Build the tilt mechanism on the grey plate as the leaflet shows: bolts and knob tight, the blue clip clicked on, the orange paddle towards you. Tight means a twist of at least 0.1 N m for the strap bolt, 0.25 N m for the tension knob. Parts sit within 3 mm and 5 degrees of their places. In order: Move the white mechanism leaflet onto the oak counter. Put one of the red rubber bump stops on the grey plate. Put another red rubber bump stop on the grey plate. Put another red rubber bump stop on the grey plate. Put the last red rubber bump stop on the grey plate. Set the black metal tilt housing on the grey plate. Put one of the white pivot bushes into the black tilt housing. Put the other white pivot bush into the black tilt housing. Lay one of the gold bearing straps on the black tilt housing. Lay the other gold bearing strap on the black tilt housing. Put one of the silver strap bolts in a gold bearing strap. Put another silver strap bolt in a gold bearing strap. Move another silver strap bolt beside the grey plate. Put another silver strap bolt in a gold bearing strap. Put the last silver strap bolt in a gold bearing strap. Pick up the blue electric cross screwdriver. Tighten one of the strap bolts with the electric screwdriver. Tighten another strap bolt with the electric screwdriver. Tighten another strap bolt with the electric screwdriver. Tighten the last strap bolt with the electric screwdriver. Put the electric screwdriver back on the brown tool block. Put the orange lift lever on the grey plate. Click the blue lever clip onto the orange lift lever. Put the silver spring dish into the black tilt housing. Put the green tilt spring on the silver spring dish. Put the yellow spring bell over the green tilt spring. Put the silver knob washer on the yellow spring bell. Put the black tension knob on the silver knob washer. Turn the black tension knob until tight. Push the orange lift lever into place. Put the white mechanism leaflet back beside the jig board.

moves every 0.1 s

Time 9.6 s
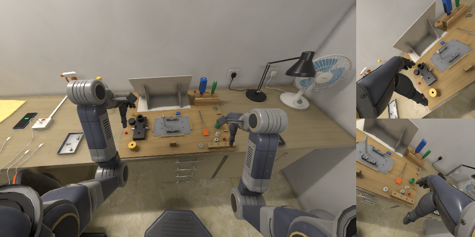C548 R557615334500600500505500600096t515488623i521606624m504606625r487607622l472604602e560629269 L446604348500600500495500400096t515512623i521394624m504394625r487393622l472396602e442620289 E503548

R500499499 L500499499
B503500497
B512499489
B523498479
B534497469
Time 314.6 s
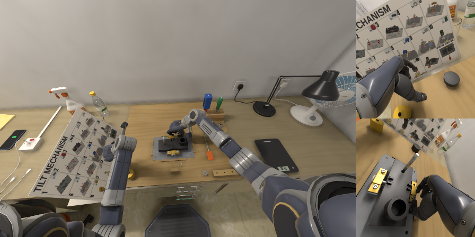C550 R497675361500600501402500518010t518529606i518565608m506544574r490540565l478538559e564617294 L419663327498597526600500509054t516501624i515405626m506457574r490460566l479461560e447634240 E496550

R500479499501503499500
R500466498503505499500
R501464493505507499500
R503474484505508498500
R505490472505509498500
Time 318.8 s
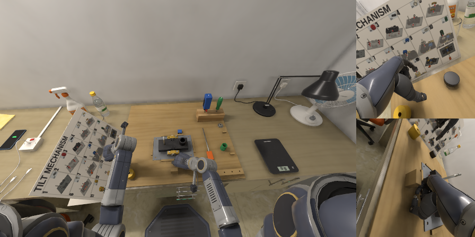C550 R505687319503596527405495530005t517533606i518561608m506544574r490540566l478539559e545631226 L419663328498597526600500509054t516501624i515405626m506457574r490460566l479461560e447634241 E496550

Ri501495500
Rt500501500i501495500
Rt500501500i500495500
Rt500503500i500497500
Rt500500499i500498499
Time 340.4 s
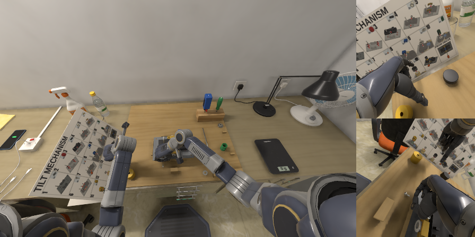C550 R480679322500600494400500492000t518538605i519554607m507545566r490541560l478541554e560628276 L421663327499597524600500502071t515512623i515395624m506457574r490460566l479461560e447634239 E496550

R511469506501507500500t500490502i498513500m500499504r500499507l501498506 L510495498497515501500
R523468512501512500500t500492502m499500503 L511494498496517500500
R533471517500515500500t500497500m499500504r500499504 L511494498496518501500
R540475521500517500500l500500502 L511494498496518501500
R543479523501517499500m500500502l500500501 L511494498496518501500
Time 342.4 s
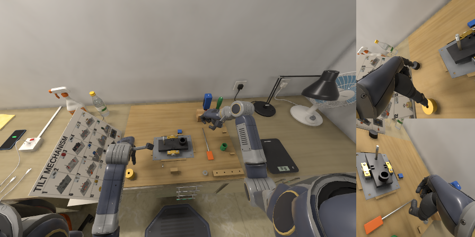C550 R542643358498600499433500574011t518529606i517566608m506544574r490540566l479539560e573626273 L445651323492600498525501403071t515512623i515395624m506457574r490460566l479461560e449633228 E496550

L512495497499518504500
L511495497500518504500
L511495497500517504500
L512495497500517504500
L512494496500518504500
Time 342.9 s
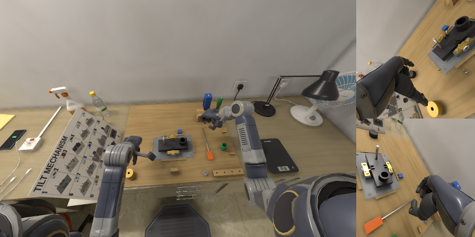C550 R542643358498600499433500574011t518529606i517566608m506544574r490540566l479539560e573626273 L451649322483599502491501400071t515512623i515395624m506457574r490460566l479461560e449633227 E496550

L511495496500518504500
L511495496501517504500
L511495496502517504500
L512495496502518504500
L511495496501518503500
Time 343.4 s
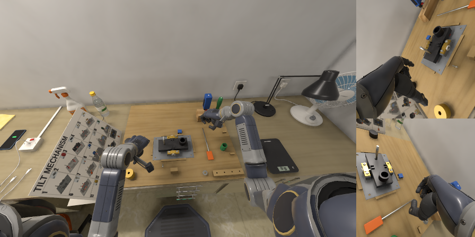C550 R542643358498600499433500574011t518529606i517566608m506544574r490540566l479539560e573626274 L457646321477597511458501409071t515512623i515395624m506457574r490460566l479461560e448633226 E496550

L511494496501517503500
L511494497502517504500
L511495497503518504500
L511495496503518503500
L511495495503517502500
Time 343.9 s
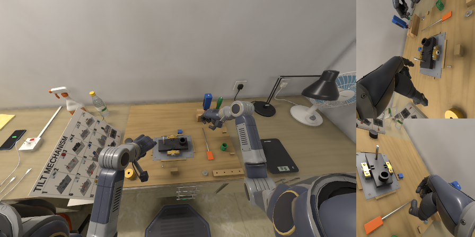C550 R542643358498600499433500574011t518529606i517566608m506544574r490540566l479539560e573626273 L463643320477594523431500428071t515512623i515395624m506457574r490460566l479461560e448633226 E496550

L511495495503517502500
L510495496503518503500
L510495496503518503500
L510495496503517502500
L510495496504517501500
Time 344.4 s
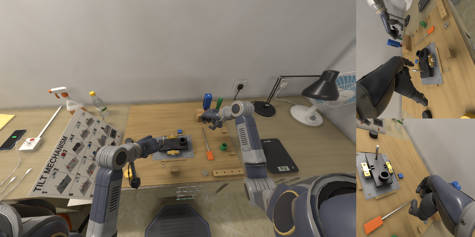C550 R542643358498600499433500574011t518529606i517566608m506544574r490540566l479539560e573626273 L469641318482592536411500454071t515512623i515395624m506457574r490460566l479461560e448633227 E496550

L510495496504518501500
L510495496504518501500
L510495497504517501500
L509495496504517501500
L509495496504516501500
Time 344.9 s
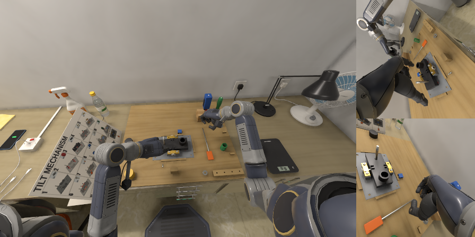C550 R542643358498600499433500574011t518529606i517566608m506544574r490540566l479539560e573626273 L475638317494588547401500486071t515512623i515395624m506457574r490460566l479461560e448634230 E496550

L507496497503513501500
L505498498502509500500
L502499499501505500500
hold
hold
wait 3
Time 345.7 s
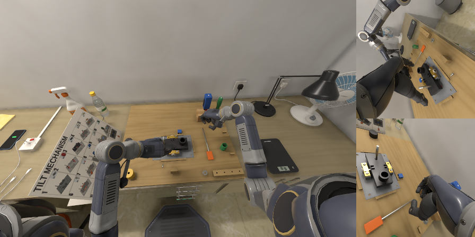C550 R542643358498600499433500574011t518529606i517566608m506544574r490540566l479539560e573626273 L478637317499587550400500498071t515512623i515395624m506457574r490460566l479461560e448634232 E496550

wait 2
R500503499 L500502499
R500509499e501508500 L500508499e500508500
R500515499e501516501 L499516498e500517501
R499520499e500521501 L499521499e500522500
R499524499e499522499 L500525499e500521497
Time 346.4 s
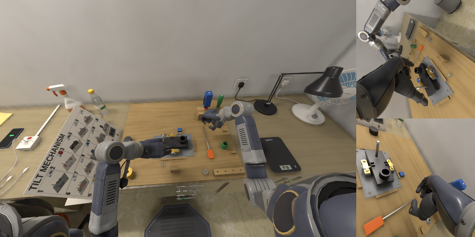C550 R542644358498600499433500574011t518529606i517566608m506544574r490540566l479539560e573627273 L477638317499587550400500498071t515512623i515395624m506457574r490460566l479461560e448634232 E496550

R499525499e499522499 L500525499e500520497
R500522499e500521500 L500522499e500520499
R500519499e500520501 L500519499e500520501
R500519499e500520501 L499519499e500520501
R499519499e500520501 L499519499e500520501
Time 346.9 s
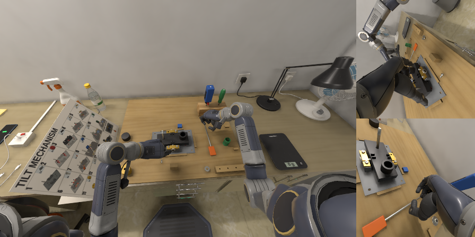C550 R542645358498600499433500574011t518529606i517566608m506544574r490540566l479539560e573627273 L477639317499587550400500498071t515512623i515395624m506457574r490460566l479461560e448634231 E496550

R499519499e501520501 L500519499e500520501
R500518499e501520501 L500518499e500521502
R500519499e500520501 L500519499e500521501
R500519499e500520501 L500520499e500521501
R500519499e501520501 L500520499e500521501
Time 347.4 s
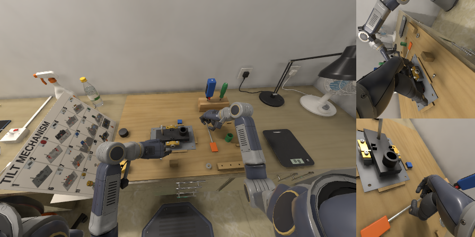C550 R542645358498600499433500574011t518529606i517566608m506544574r490540566l479539560e573627273 L478639317499587550400500498071t515512623i515395624m506457574r490460566l479461560e448634231 E496550

R500515499e501519502 L499516499e500521504
R499510499e501515503 L499509499e500517506
L500503499
hold
R500499499
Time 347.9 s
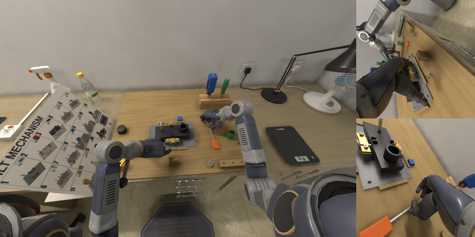C550 R542643358498600499433500574011t518529606i517566608m506544574r490540566l479539560e573626273 L478637317499587550400500498071t515512623i515395624m506457574r490460566l479461560e448634232 E496550

hold
hold
hold
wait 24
L500508500t500494502i500509502
L501516500t500487502i500517499
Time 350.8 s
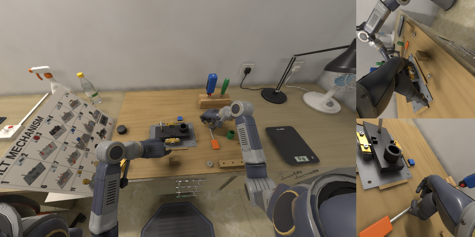C550 R542643358498600499433500574011t518529606i517566608m506544574r490540566l479539560e573626273 L478638317499587550400500498069t515511623i515397624m506457574r490460566l479461560e448634231 E496550

L501518499t500487501i500516496
L500515499t500490500i500513489
L500508499i501512485
Li501511488
L500500499t500500497i501510493
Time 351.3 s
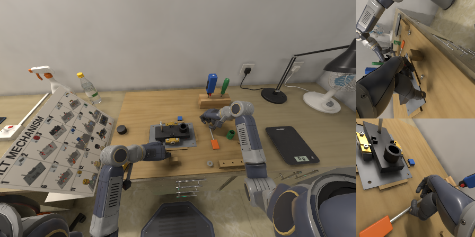C550 R542643358498600499433500574011t518529606i517566608m506544574r490540566l479539560e573626274 L478645317499587550400500498041t515496625i516423609m506457574r490460566l479461560e449633227 E496550

Lt500495493i501509498
Lt501489485i501511500
Lt501489484i501505500
Lt501491488i501505500
Lt501491495
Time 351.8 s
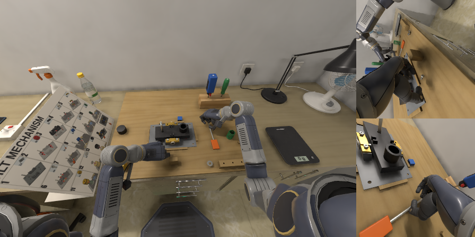C550 R542643358498600499433500574011t518529606i517566608m506544574r490540566l479539560e573626274 L478645317499587550400500498022t516483608i518435608m506457574r490460566l479461560e449633227 E496550

Lt501490498i500502500
Lt501489499
Lt500497500i500501500
Lt500501500i501503499r500500499l500500499
Lt500498500i500501500r500500501l501500500
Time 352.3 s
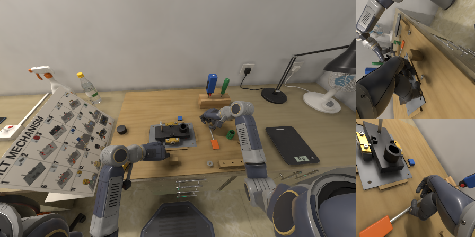C550 R542643358498600499433500574011t518529606i517566608m506544574r490540566l479539560e573626273 L478645317499587550400500498011t517473606i518438608m506457574r490460566l479461559e449633227 E496550

L500500499502500500500i500499500
L500501499507500500500i499499500r500500501l500500501
L500502498512500500500t500499499i500502499r500500499l500500499
L501503497515500500500t501499500i499500500r500500499l499500500
L501504497517500500500t500499500i500499500l501500500e500489464
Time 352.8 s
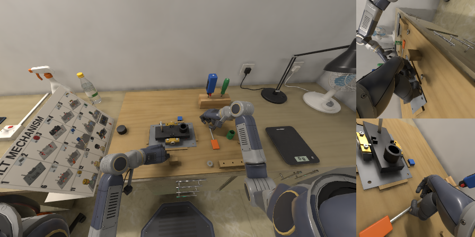C550 R542643358498600499433500574011t518529606i517566608m506544574r490540566l479539560e573626273 L478645317499578562400500498007t517470606i518438607m506457574r490460566l479461559e450631217 E496550

L501504498518500500500i500499501l500500501e499487465
L501506497517500500500
L502509496516501501500
L503512496515501502500i500499500
L503516496513501503500
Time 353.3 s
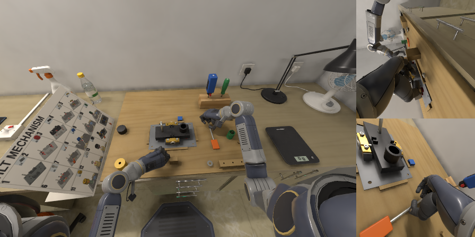C550 R542643358498600499433500574011t518529606i517566608m506544574r490540566l479539560e574626274 L479644319499555584400504497007t517469606i518437608m506457574r490460566l478461560e450624202 E496550

L504519495509501505500
L505522495505502506500
L505524495
L505524495
L505524495500502509500
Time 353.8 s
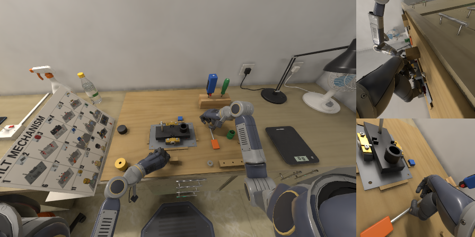C550 R542643358498600499433500574011t518529606i517566608m506544574r490540566l479539560e574627274 L479644319501547588400509496007t517469606i517436608m506457574r490460566l478461560e449622200 E496550

Li500501500
hold
L505521495501502510500
L504518496501501508500
L503513497501501507500i501502500
L501509497501501506500
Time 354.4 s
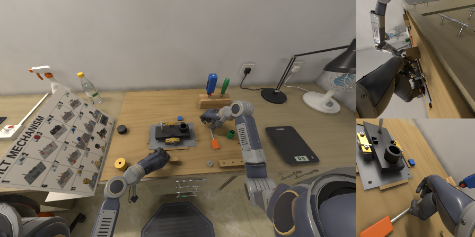C550 R542643358498600499433500574011t518529606i517566608m506544574r490540566l479539560e574626274 L478644319501549587401511496008t517469606i517436608m506457574r490460566l478461560e449622199 E496550

L500505498502501504500
L499501499502500502500i501502500
L499498500502500502500
L499497500502500502500
Li500501500
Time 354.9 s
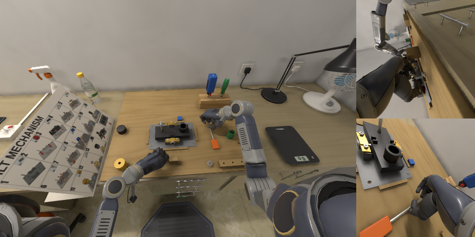C550 R542643358498600499433500574011t518529606i517566608m506544574r490540566l479539560e573626274 L477644319501548588401511496007t517469606i518438608m506457574r490460566l478461560e449622198 E496550

Li499499500
hold
L500500499500501500500
L500500498500503502500
L500500498501506504500
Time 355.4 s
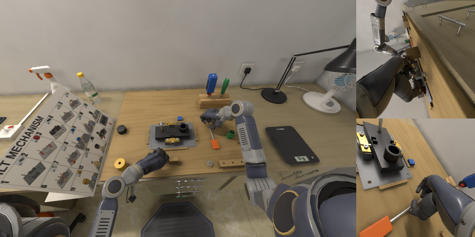C550 R542643358498600499433500574011t518529606i517566608m506544574r490540566l479539560e573626274 L478644318503547588400508499007t517469606i518437608m506457574r490460566l478461560e449622199 E496550

L500500497501508505500
L500502497500508506500
L500503498500506504500
L500505499500503502500
L500506499
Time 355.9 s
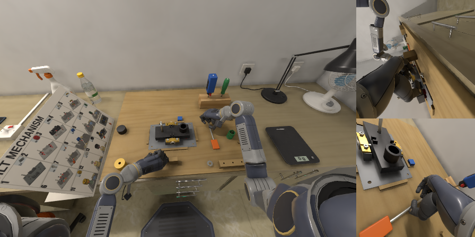C550 R542643358498600499433500574011t518529606i517566608m506544574r490540566l479539560e573626274 L478645318509547588400501510007t517469606i518437608m506457574r490460566l478461560e448624201 E496550

L501506499
L501506499
L501506499
L501506499
L501505499
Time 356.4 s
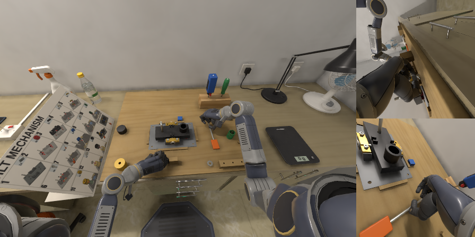C550 R542643358498600499433500574011t518529606i517566608m506544574r490540566l479539560e574626274 L478648318509547588400501510007t517469606i518438608m506457574r490460566l478461560e448624201 E496550

L501506499
L501505499
Li500499500
hold
hold
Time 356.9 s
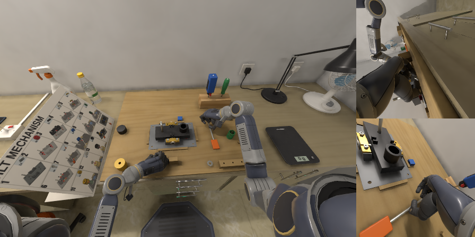C550 R542643358498600499433500574011t518529606i517566608m506544574r490540566l479539560e574626274 L478650318509547588400501510006t517469606i518438608m506457574r490460566l478461560e448624201 E496550

Li500498500
hold
hold
L501500499501499499500
L500501499500499498500
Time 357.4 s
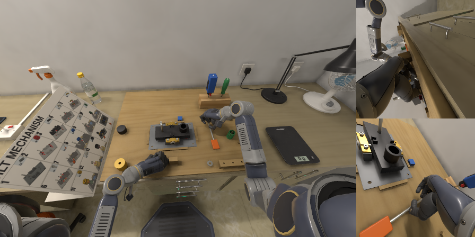C550 R542643358498600499433500574011t518529606i517566608m506544574r490540566l479539560e574626274 L478650318509547588400502509007t517469606i518437608m506457574r490460566l478461560e448624201 E496550

L499501499500498497500
L499500499500498497500
L500500499500498498500
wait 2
Lt501501501
Lt501496501i500503500
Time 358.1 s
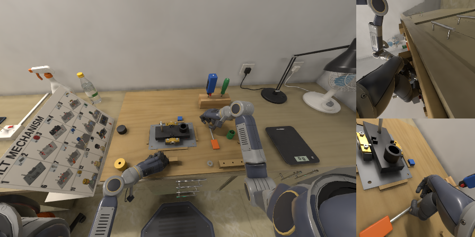C550 R542643358498600499433500574011t518529606i517566608m506544574r490540566l479539560e574626274 L478650317509547588400506507007t517469606i518436608m506457574r490460566l478461560e448623200 E496550

Li500505500
Lt501496500
Li501505500
Li501505500
Lt501498500i501505500
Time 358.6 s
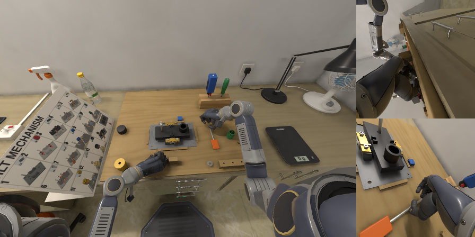C550 R542643358498600499433500574011t518529606i517566608m506544574r490540566l479539560e573626274 L478650318509547588400506507001t517465607i519443608m506457574r490460566l478461560e448623200 E496550

Lt501502500i500501500
Lt501498498i500503498m500500499l501500499
Lt501497498i500503498m500500497r500500497l501500497
Lt501498499i500502499
Lm500500497r500500497l500500497
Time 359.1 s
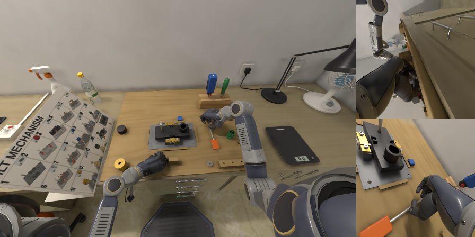C550 R542643358498600499433500574011t518529606i517566608m506544574r490540566l479539560e573626274 L478650318509547588400506507000t517465606i519445608m506457571r490460563l479461558e448623200 E496550

Lm500500497r500499498
Lt501498499r500499498l500499498
Li500502499
L499499499
L499498499
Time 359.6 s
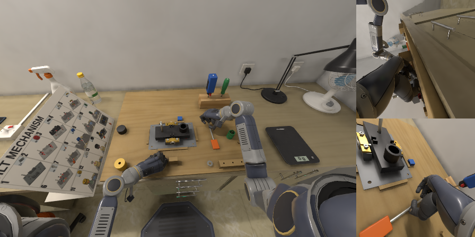C550 R542643358498600499433500574011t518529606i517566608m506544574r490540566l479539560e573626274 L478650317509547588400506507000t517465606i519445607m506457568r490459561l479460555e448623200 E496550

L499496499
L499495499
L498492499
L497490499
L497490499
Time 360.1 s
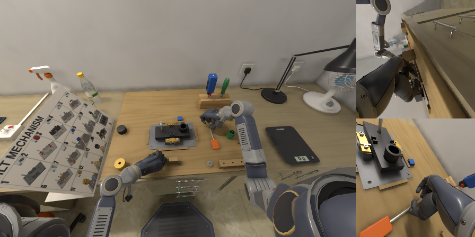C550 R542643358498600499433500574011t518529606i517566608m506544574r490540566l479539560e573626274 L477646317509547588400506507000t518465606i519445607m506457568r490459561l479460555e448623200 E496550

L497490499
L497490500
L498492500
L499495499
hold
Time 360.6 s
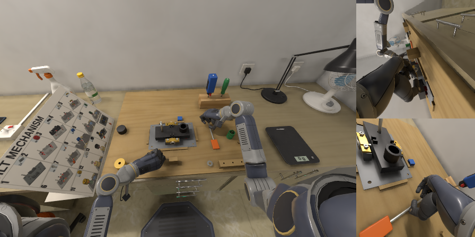C550 R542643358498600499433500574011t518529606i517566608m506544574r490540566l479539560e573626274 L476643317509547588400506507000t518465606i519445607m506457568r490459561l479460555e448623201 E496550

hold
hold
L500499499498498501500
L500499499494496501500
L501498500491492502500
L501497500488490503500
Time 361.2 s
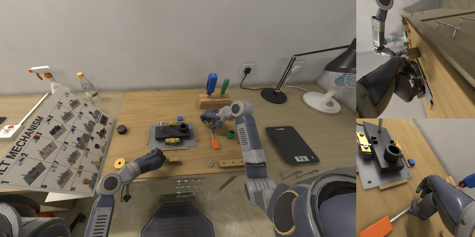C550 R542643358498600499433500574011t518529606i517566608m506544574r490540566l479539560e573626274 L476643317502554584400504500000t518465606i519445607m506457568r490459561l479460555e448624201 E496550

L501497500487489503500
L500498500486488503500
L500498500486487502500
L500497500486487502500
L500497500486488501500
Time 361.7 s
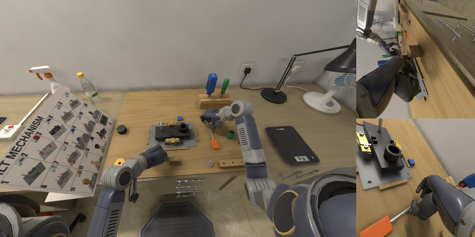C550 R542643358498600499433500574011t518529606i517566608m506544574r490540566l479539560e573626274 L476642317482573566403496478000t518465606i519445607m506457568r490459561l479460555e449628209 E496550

L499497501486488500500
L499498501485488500500
L500499501485488500500
L500499501486488499500
L499498501486488498500
